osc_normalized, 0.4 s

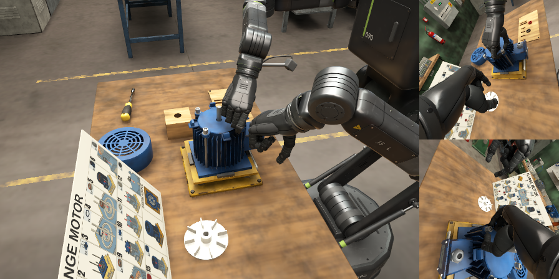R 510 105 182, 11 -6 -99, 46 89 0, 11, tips 18 29 106, 17 65 108, 7 44 74, -10 40 66, -21 39 59. L 494 283 243, 0 0 -100, -57 82 0, 22, tips 15 -21 124, 15 -72 125, 6 -44 74, -10 -40 66, -21 -39 59. Base. Camera 720 756 702, -15 -76 -64, -98 20 -1

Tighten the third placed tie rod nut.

[-0.004, 0.002, 0.003, -0.002, 0.001, -0.014, 0.94, 0.000, 0.030, 0.004, 0.008, -0.035, 0.001, 0.000, 0.000, 0.000, 0.000, 0.000, 0.000, 0.000, 0.000, 0.000, 0.000, 0.000, 0.000, 0.000, 0.000, 0.000, 0.54, 0.000, 0.000, 0.000, 0.000, 0.000, 0.000, 0.000, 0.000, 0.000, 0.000, 0.000, 0.000, 0.000, 0.000, 0.000, 0.000, 0.000, 0.000]
